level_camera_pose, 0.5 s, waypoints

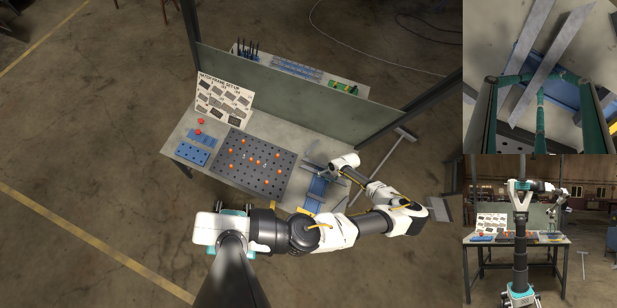R 600 1190 306, 0 100 0, -42 0 -91, 33, tips 0 -25 200, 21 12 199, -17 11 200. Base. Camera 2044, -1 93 36, 100 1 0
R650797326500600500458500409033t500500500i500500500m500500500 B500500500

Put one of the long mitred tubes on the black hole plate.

R650797327500600500458500409026t500537486i462475483m538474480
